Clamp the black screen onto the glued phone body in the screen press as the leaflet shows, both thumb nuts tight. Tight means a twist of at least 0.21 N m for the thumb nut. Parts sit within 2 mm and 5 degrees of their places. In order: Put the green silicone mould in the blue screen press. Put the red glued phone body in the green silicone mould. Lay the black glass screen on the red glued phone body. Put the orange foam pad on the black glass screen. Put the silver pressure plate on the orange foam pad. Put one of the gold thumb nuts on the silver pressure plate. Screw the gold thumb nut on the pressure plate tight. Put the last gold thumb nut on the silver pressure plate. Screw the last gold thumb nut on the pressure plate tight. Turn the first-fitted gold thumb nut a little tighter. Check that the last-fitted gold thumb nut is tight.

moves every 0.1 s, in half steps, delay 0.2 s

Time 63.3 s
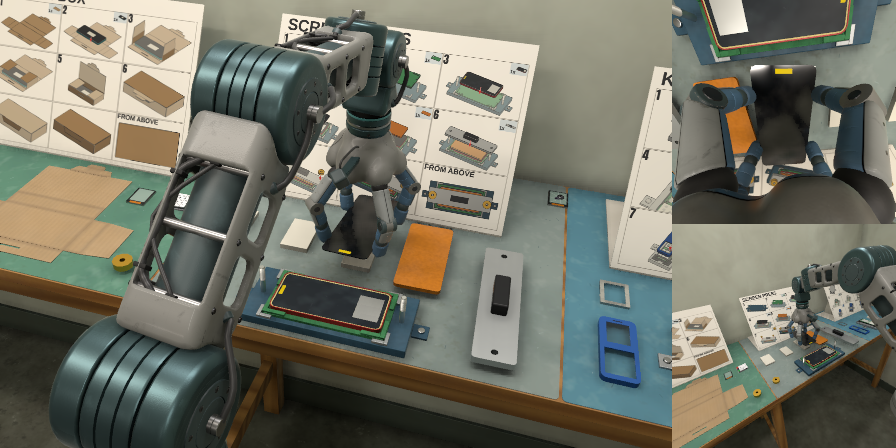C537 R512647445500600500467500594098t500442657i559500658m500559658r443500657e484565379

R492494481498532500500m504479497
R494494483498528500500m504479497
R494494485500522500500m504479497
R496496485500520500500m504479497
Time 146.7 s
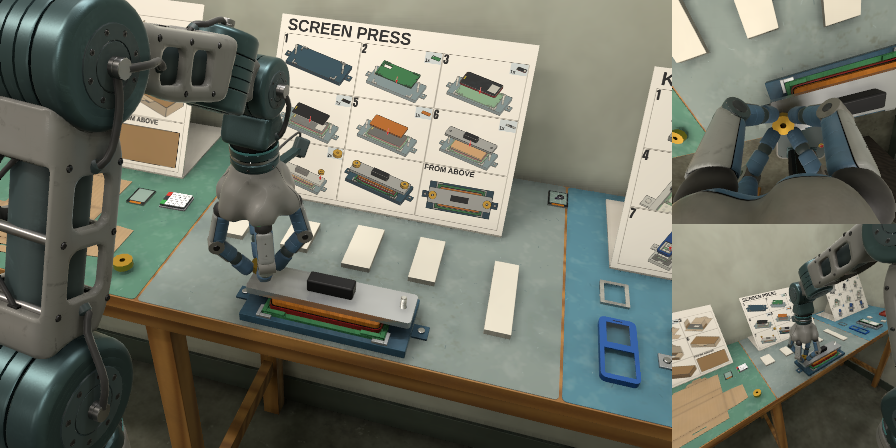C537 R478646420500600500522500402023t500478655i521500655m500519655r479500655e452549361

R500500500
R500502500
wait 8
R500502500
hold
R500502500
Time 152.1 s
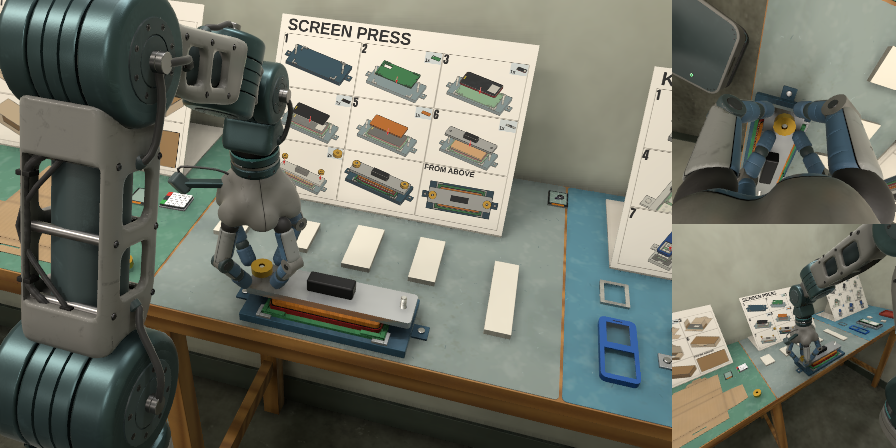C537 R478648420500600500555499583042t500469657i530500657m500531657r470500657e459547360

R500498500498392500500
R500498500500392500500
R500500500500392502500
R500500500500394500500
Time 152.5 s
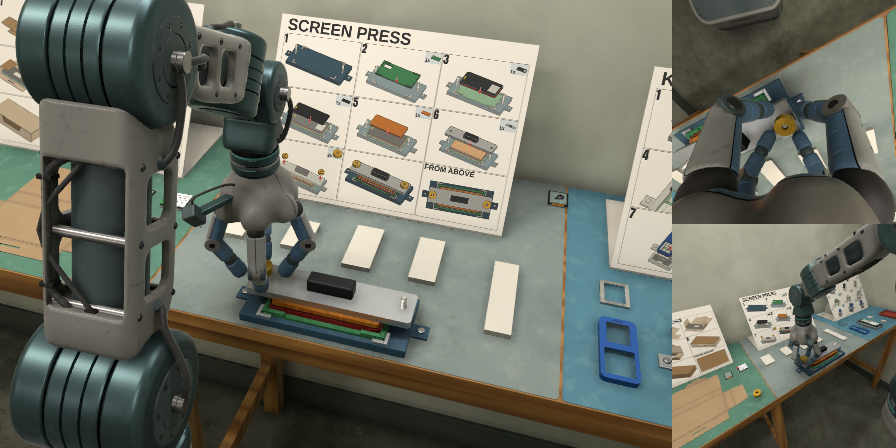C537 R478648421500600500478500598042t500469657i530500657m500531657r470500657e463547359

R500500500500394500500
R500500500500392500500
R500500500500392500500
R500498500500392500500
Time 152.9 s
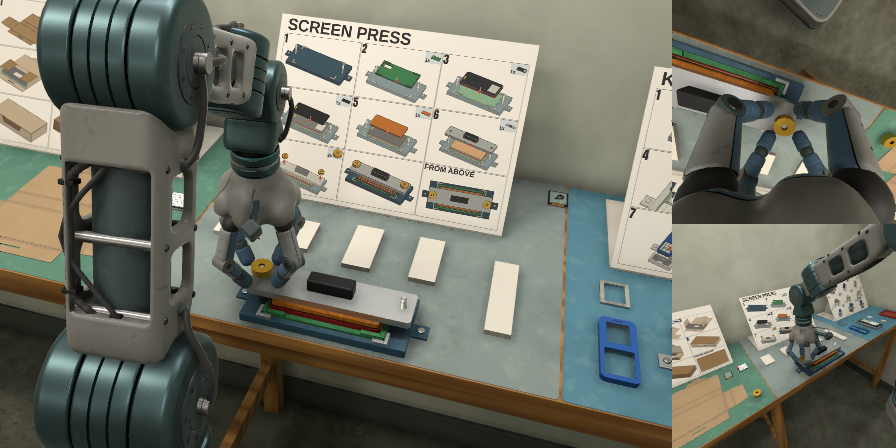C537 R478648420500600500415500552042t500469657i530500657m500531657r470500657e466547358

R500498500500392500500
R500500500500392500500
R500500500500394500500
R500500500500400500500
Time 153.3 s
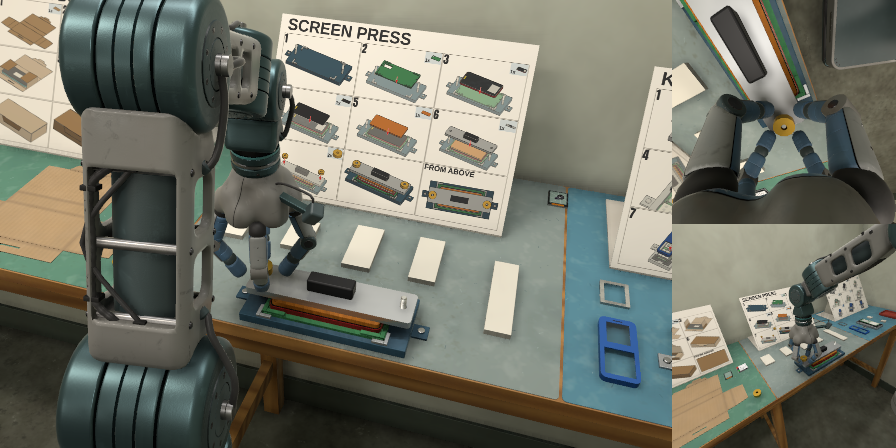C537 R478648420500600500403500474042t500469657i530500657m500531657r470500657e470548358

R500500500500436500500
hold
hold
hold
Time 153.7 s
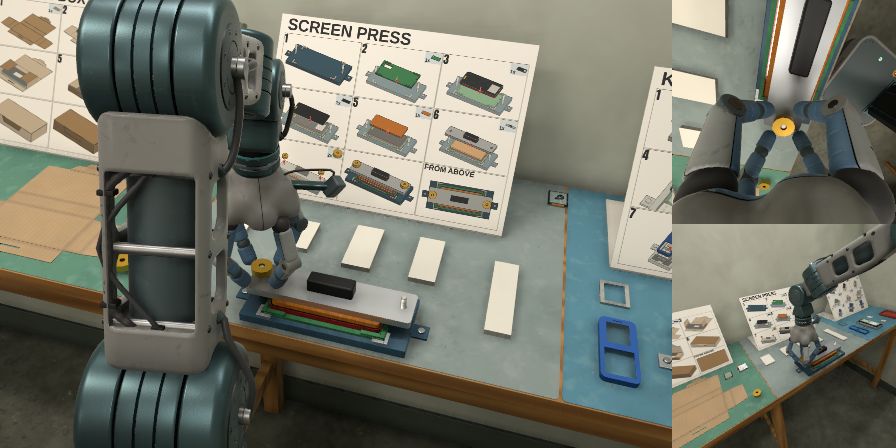C537 R478648420500600500426500432042t500469657i530500657m500531657r470500657e471548358

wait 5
Rt500504500i496500500m500496500r504500500
Ri497500500r503500500
Rt500504499i494500498m500494498r506500498
Rt500505500i495500500m500496500r504500500
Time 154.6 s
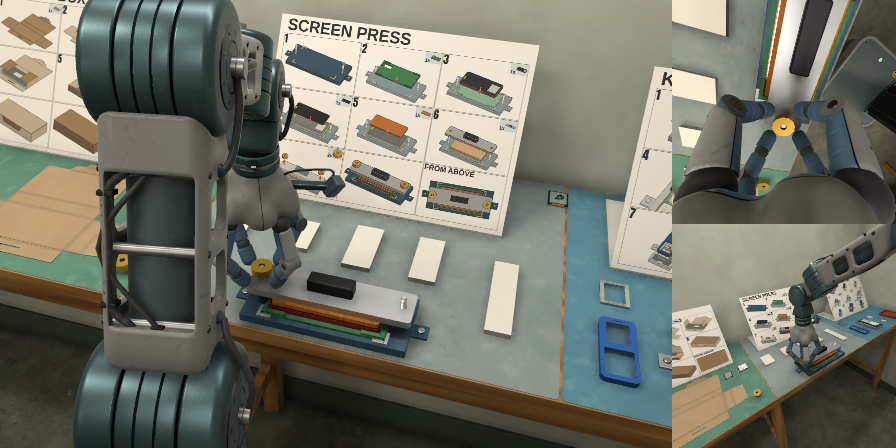C537 R478648420500600500426500433037t500472657i528500657m500528657r472500657e471548357

Rm500496500
Ri497500501m500498501r502500501
Rt500504501i496500501m500497501r503500501
Rt500504500i496500500m500496500r504500500
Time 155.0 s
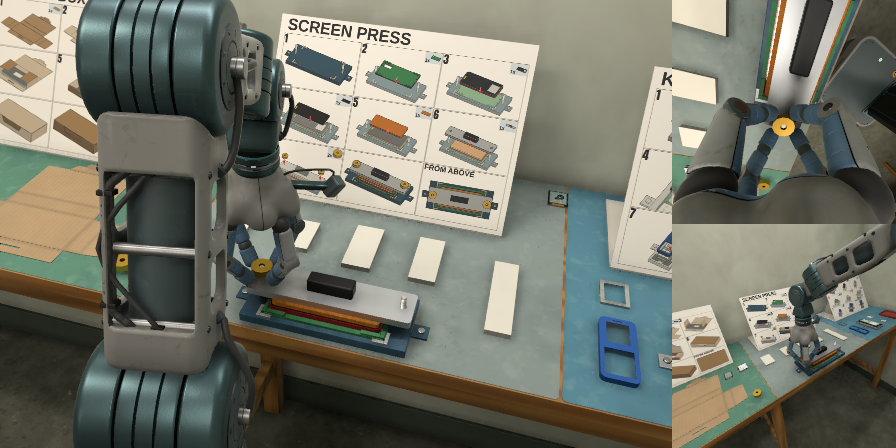C537 R478648421500600500426500433027t500477658i523500658m500523657r476500657e471548357

Rt500501499i498500499m500499499r501500499
Rt500503497i494500497m500495497r506500497
Rt500506496i490500495m500491495r510500495
Rt500507497
Rt500505499i493500497m500494498r507500497
hold
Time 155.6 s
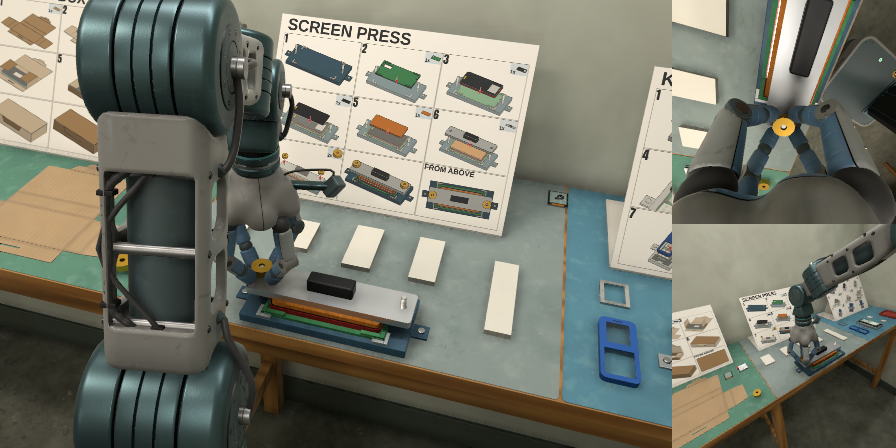C537 R478648421500600500426500433024t500478657i521500657m500522656r478500657e471548358

R500500500t500504498r507500497
R500502500
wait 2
R500500498500544500500
R500500498500590500500
R500502500500608500500e479496503
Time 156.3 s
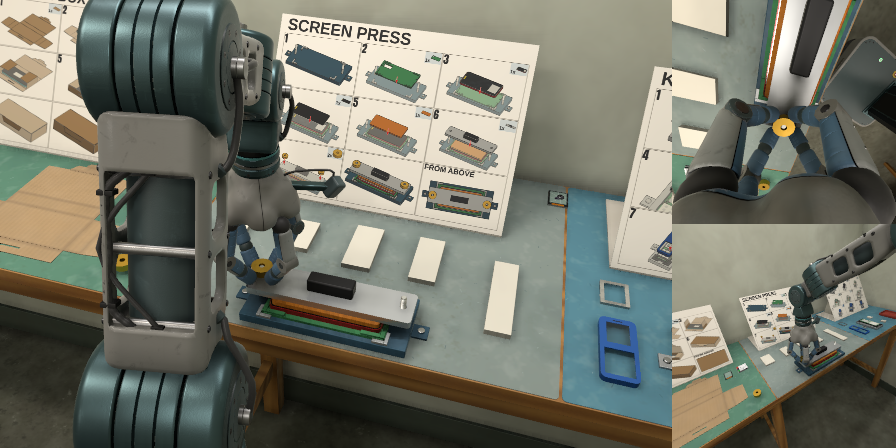C537 R478648421500600500424500435024t500478657i521500657m500522657r478500657e471548358

R500502500500608500500t500506498i491500496m500493497r509500496
R500500500500608500500i490500495m500491496r510500495
R502500500500608500500t500507497i489500495r511500495
R502500500500608500500
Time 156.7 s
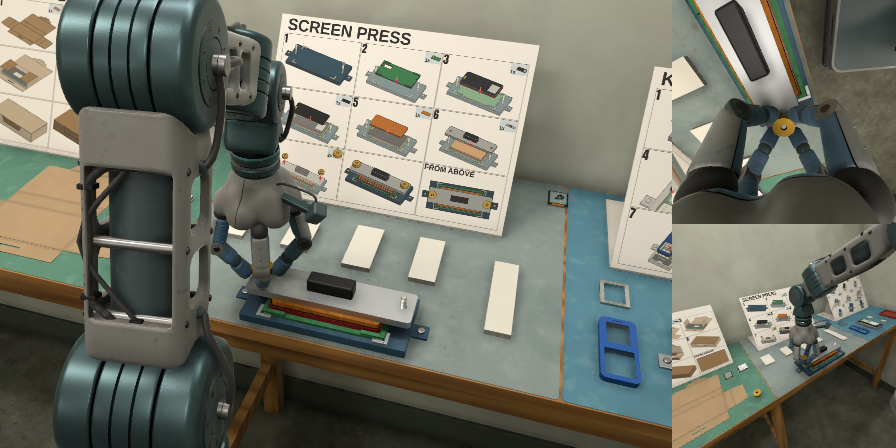C537 R477648420500600500402500519024t500479657i521500657m500522657r478500657e467548358

R500500500500608500500
R500500500500608500500
R502500500498608500500
R502498500498608500500
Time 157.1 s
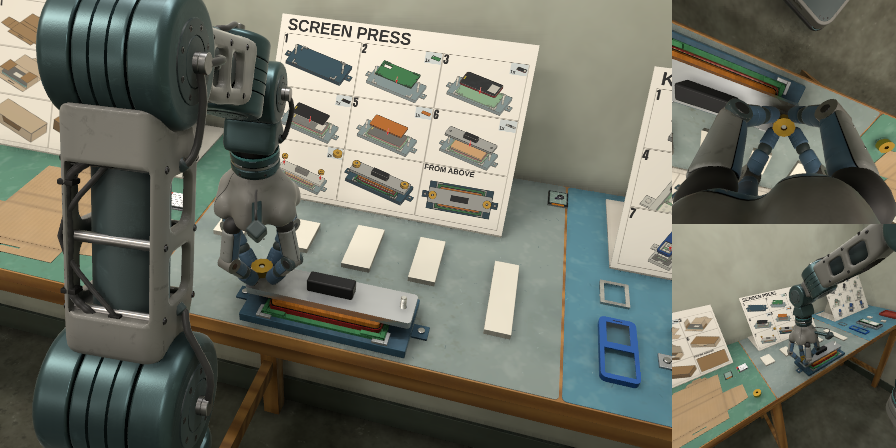C537 R477648421500600500437500578023t500479656i521500657m500522657r478500657e464547359

R502498500500608500500
R502500500500608500500
R502500498500608500500
R502500498500608500500
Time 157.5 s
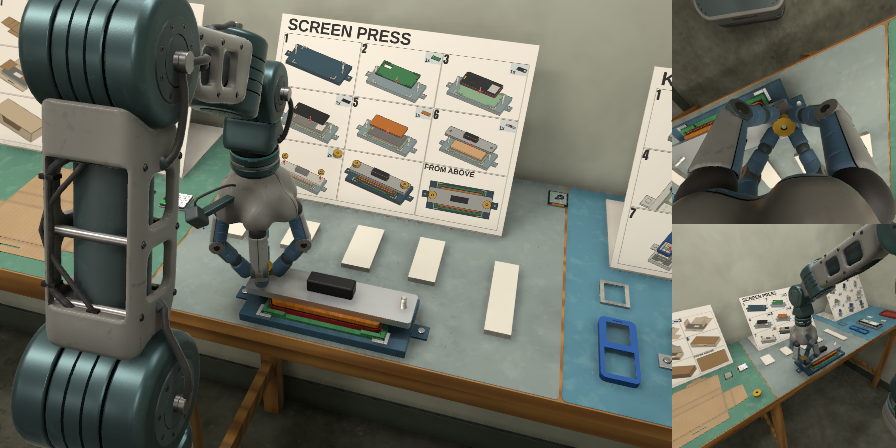C537 R477648421500600500512500599023t500479656i521500657m500522657r478500656e461547360

R500500498500608500500
R502500498500608500500
R502500498500608500500
R502500498500608500500
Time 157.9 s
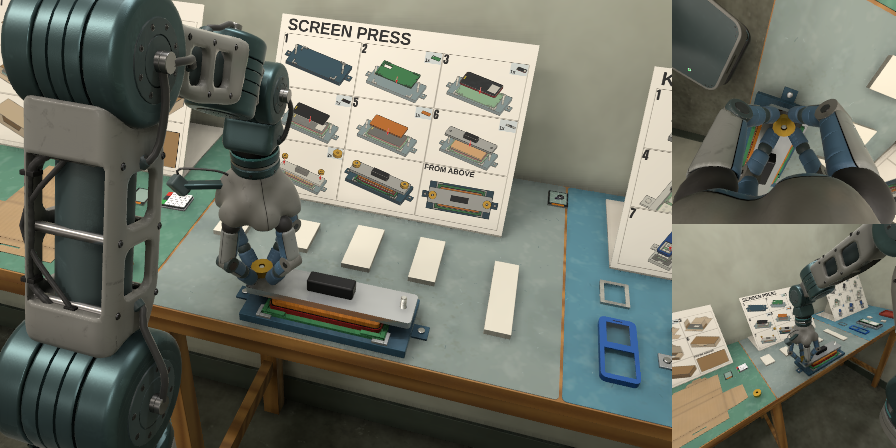C537 R477648421500600500580500560023t500479656i521500657m500521657r478500656e458548361

R500498498500608500500
R500498498498608500500
R502500498498608500500
R502500498500608500500
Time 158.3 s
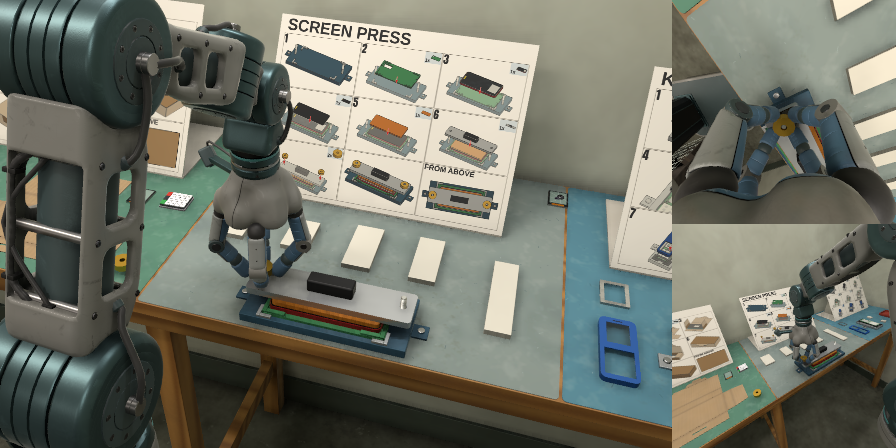C537 R477648421500600500599500483023t500479657i521500657m500521656r478500656e455548361

R502498498500608500500
R500498498500608500500
R500500498500600498500
R500500498500564498500
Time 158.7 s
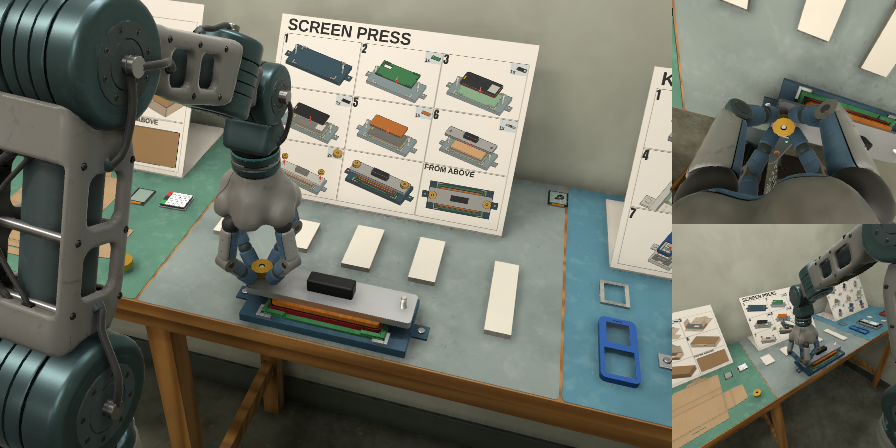C537 R478648421499600500548500412023t500479657i521500657m500521656r478500656e453549362

hold
hold
hold
hold
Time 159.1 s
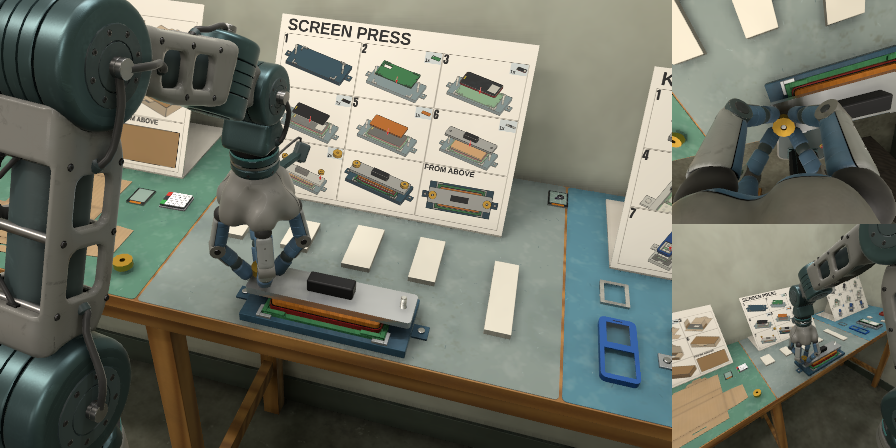C537 R478648421500600500521500402023t500479657i521500657m500521656r478500656e452549362

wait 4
Rt500503499i494500497m500495498r506500498
Rt500501500i499500500m500499500r501500500
Rt500498500i502500500m500502500r498500500
Rt500496500i504500500m500504500r496500500
R500500500t500493500i508500500m500507500r493500500
Rt500492500i508500500m500507500
Rt500495500
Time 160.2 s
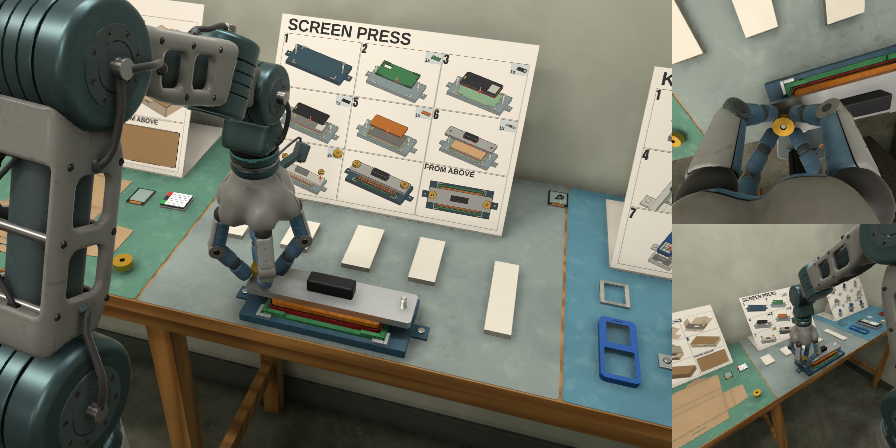C537 R478648420500600500522500402032t500474657i525500657m500525657r474500657e452549362

hold
Ri501500500m500501500r499500500
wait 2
R500500500500456500500m500501500
R500500500500412500500m500501500
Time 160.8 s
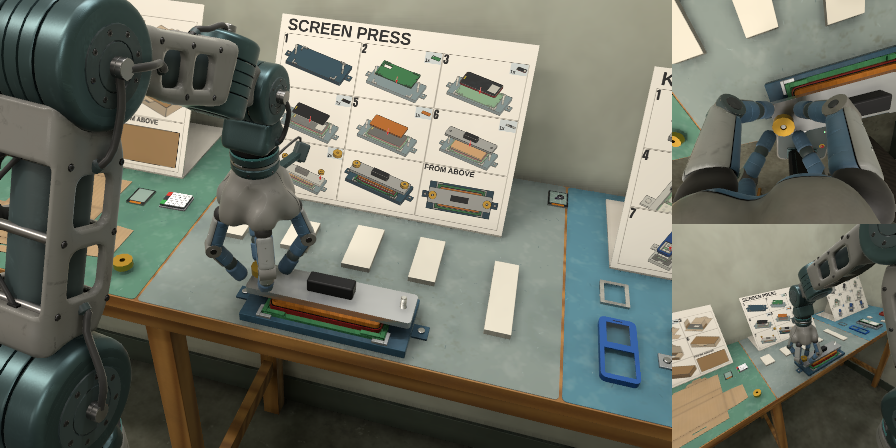C537 R478648421500600500522500402041t500469657i531500657m500530657r470500657e452549362

R500500500500394500500m500501500
R500498500500392502500
R500498498500392502500m500500501
R502500498500392500500
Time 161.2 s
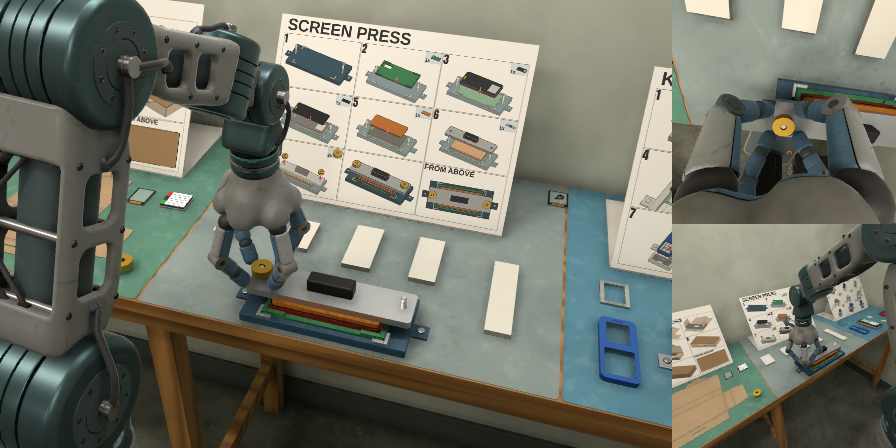C537 R478648421500600500574500433042t500469657i531500657m500531657r470500657e454548362

R500500500500392500500e506500499
R500500500500392500500
R500500500500392500500
R500500498500392500500
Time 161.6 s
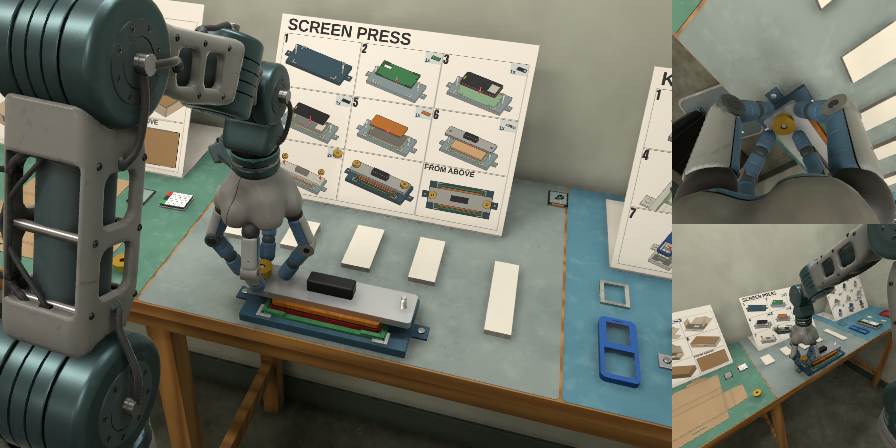C537 R478648421500600500600500508042t500469657i531500657m500531658r470500657e456548361

R500500500500392500500
R500500500500392500500
R502500500500394500500
R500500500500394500500
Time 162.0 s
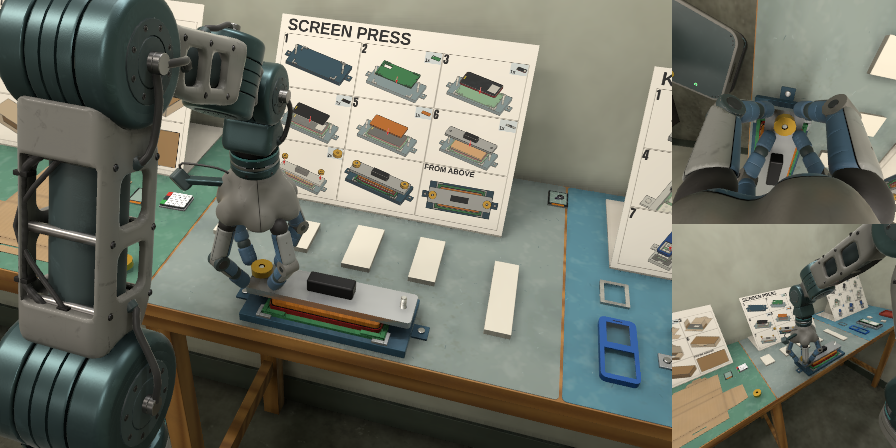C537 R477648421500600500563500577042t500469657i531500657m500531658r470500657e459548360

R500500500500392500500
R500500500498392500500
R500500500498392500500
R500502500500392500500
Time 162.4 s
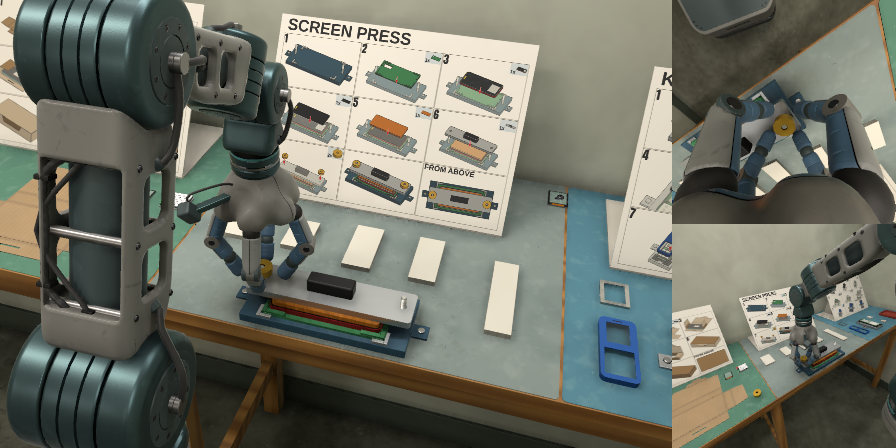C537 R478648421500600500488500599042t500469657i531500657m500531658r470500657e463547359

R500500500500392500500
R500498500500392500500
R500498500500392500500
R500500500500394500500
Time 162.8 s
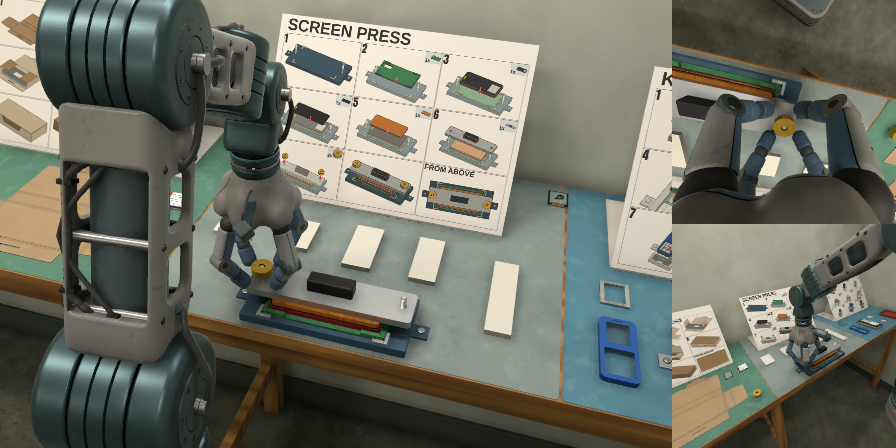C537 R478648421500600500420500560042t500469657i531500657m500531658r470500657e466548359

R500500500500394500500
R500500500500392500500
R500500498500392500500
R500500500500400500500
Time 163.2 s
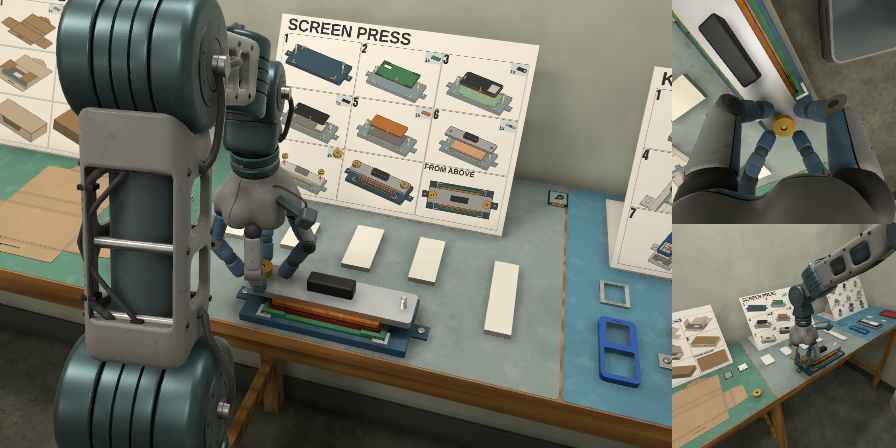C537 R478648421500600500401500484042t500469657i531500657m500531658r470500657e470548358

R500500500500438500500
R500500500500478500500
hold
hold
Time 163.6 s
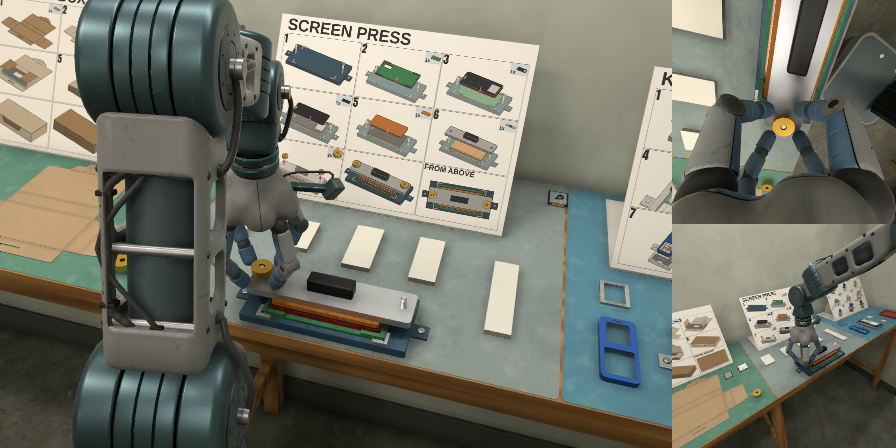C537 R478648420500600500426500433042t500469657i531500657m500531658r470500657e471548358

Rt500505500i495500500m500493499r505500500
Rt500511500i489500500m500489499r511500500
Rt500506500i495500500m500495499r505500500
Rt500502499i494500498m500494498r505500498
Rt500504497i492500496m500491496r509500495
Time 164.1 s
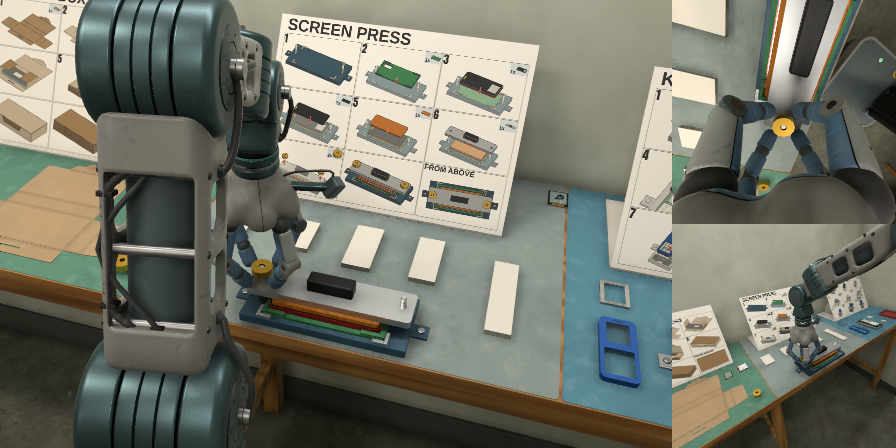C537 R478648420500600500426500433029t500476657i525500657m500524657r476500657e471548358

Rt500506497i489500495m500488495r512500495
Rt500505499i492500497m500491497r509500497
Rt500503500i495500498m500494498r507500498
Rt500503499r507500497
hold
Rm500493497
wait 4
R500500500500544500500
R500500500500588500500e483496504
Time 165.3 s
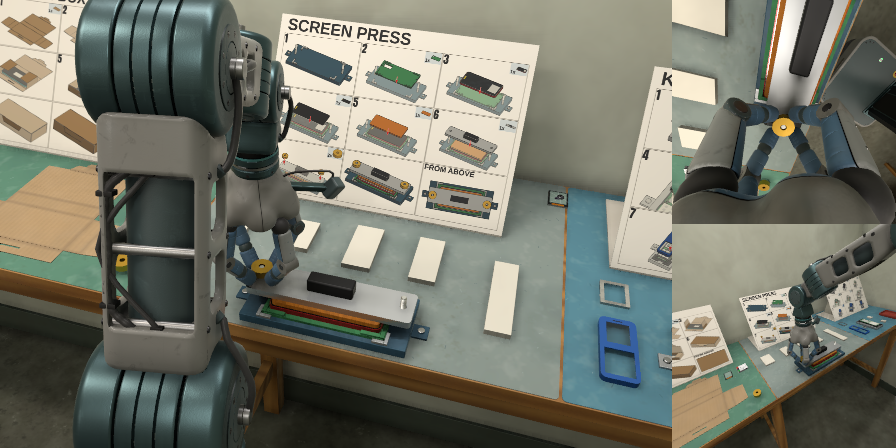C537 R477648420500600500426500433026t500477656i522500656m500522657r477500657e471548358

R502500500500606500500
R502500498500608500500t500504498i493500497m500491496r509500496
R502500498500608500500i491500496m500490496r510500496
R500500500500608500500t500505498m500489495r511500495
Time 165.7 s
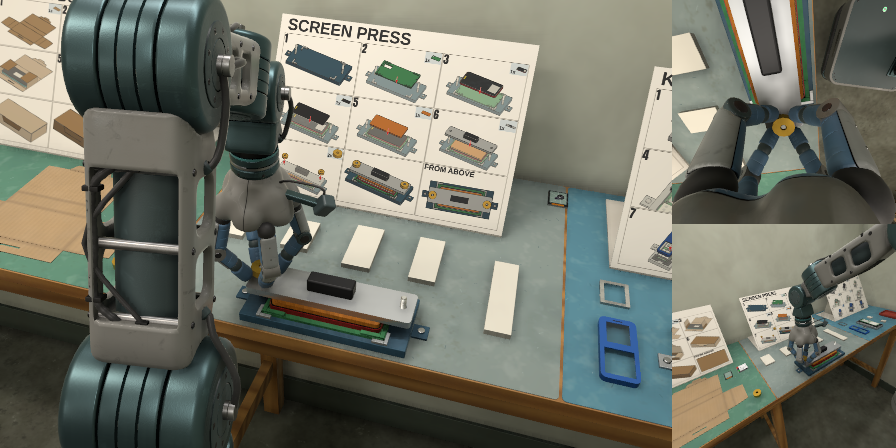C537 R477648420500600500400500498025t500478656i522500656m500522656r477500657e468548358

R500500500500608500500
R502500498500608500500
R502500498500608500500
R500500498500608500500
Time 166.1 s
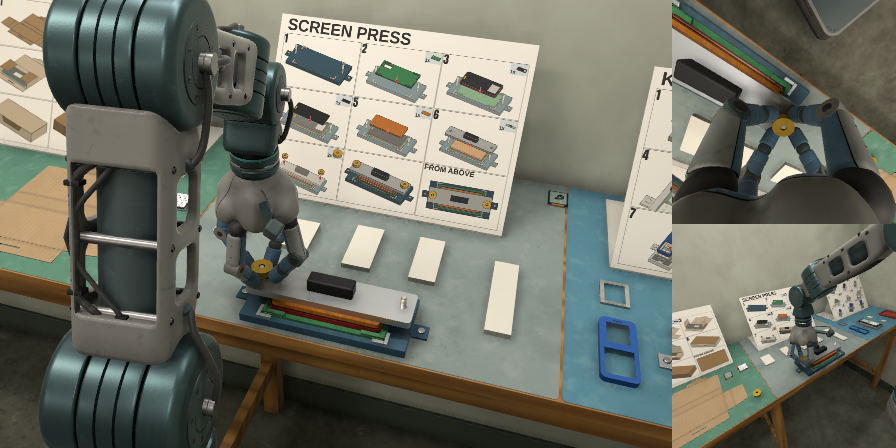C537 R477648421500600500423500563025t500478656i521500656m500521656r478500657e465547359

R502500498500608500500
R502498498498608500500
R502498498498608500500
R502498498500608500500
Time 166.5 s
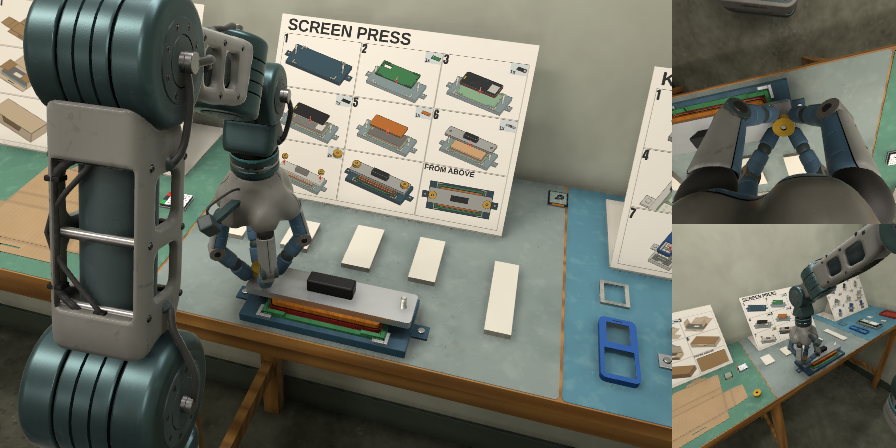C537 R477648421500600500492500600025t500478656i522500656m500522656r478500656e462547360

R500500498500608500500
R500500498500608500500
R500500498500608500500
R500498498500608500500
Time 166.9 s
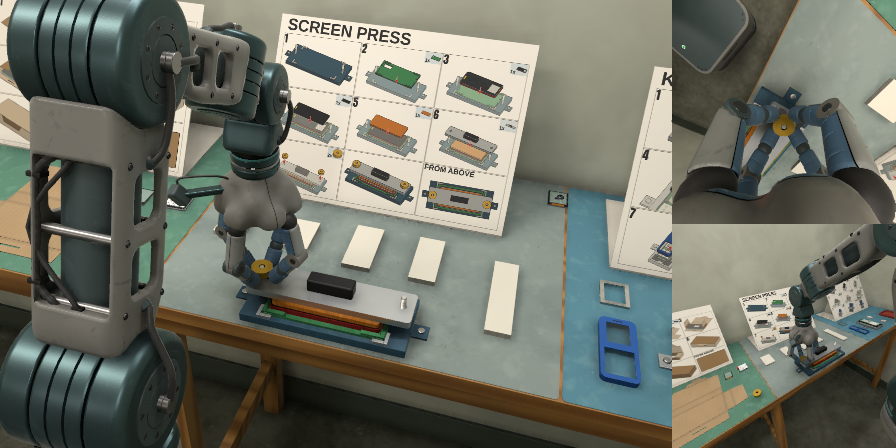C537 R478649421500600500566500575024t500478656i522500656m500521656r478500656e459548361

R500498498500608500500
R500498498500608500500
R500498498500608500500
R500498498500608500500r509500496
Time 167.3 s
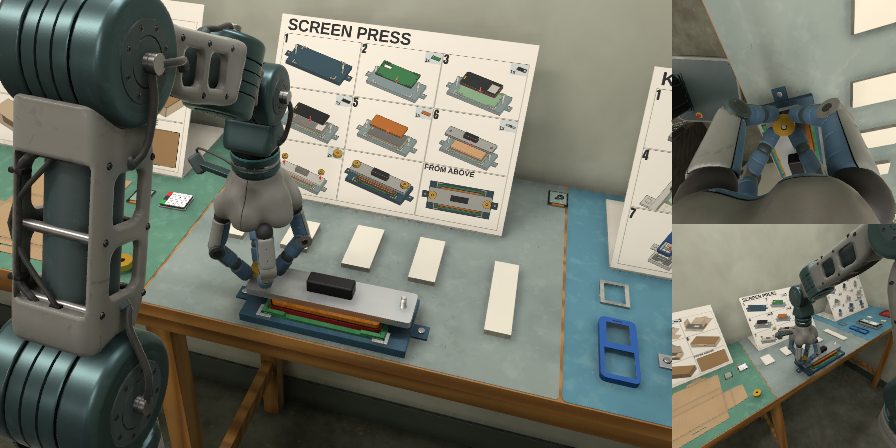C537 R478649421500600500600500504024t500478656i522500656m500521656r479500656e456548361

R500498498500608500500
R502498498500608500500
R502496500500608500500
R502496500500600498500
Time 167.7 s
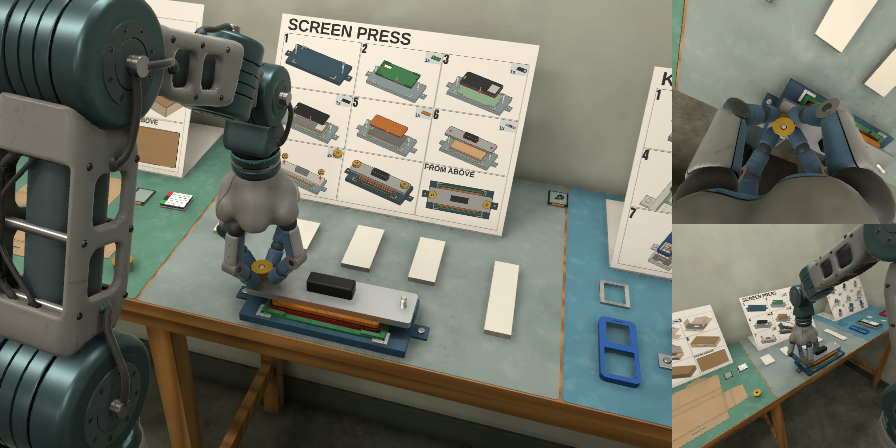C537 R478649420499600500572500430024t500478656i522500656m500521656r479500656e454549362

R502496500500564498500
hold
hold
hold
